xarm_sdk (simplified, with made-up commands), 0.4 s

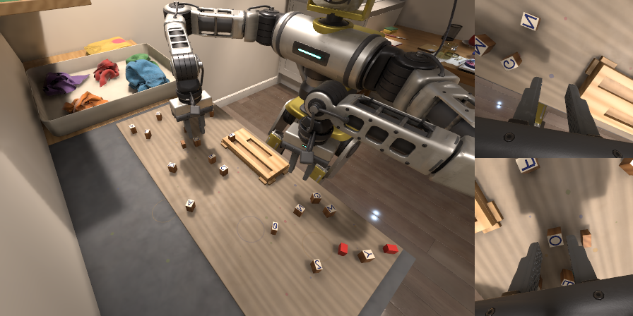R 409 -143 68, 0 1 -100, 99 -13 -1, 32. L 289 175 87, 0 -1 -100, 26 -96 1, 30. Base. Camera 640 348 513, -43 -53 -73, -78 62 2
right.set_servo_cartesian([409.5, -142.5, 67.9, -179.7, -0.3, 82.7])
right.set_gripper_position(245)
left.set_servo_cartesian([288.6, 174.7, 87.0, 179.6, 0.0, 15.3])
left.set_gripper_position(233)
base.move(0.0, 0.0, 0.0)

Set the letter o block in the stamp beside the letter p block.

right.set_servo_cartesian([409.5, -142.6, 68.3, -179.7, -0.2, 82.7])
left.set_servo_cartesian([281.8, 231.4, 86.7, 179.8, -0.1, -1.3])
base.move(-0.1, -0.1, 0.0)
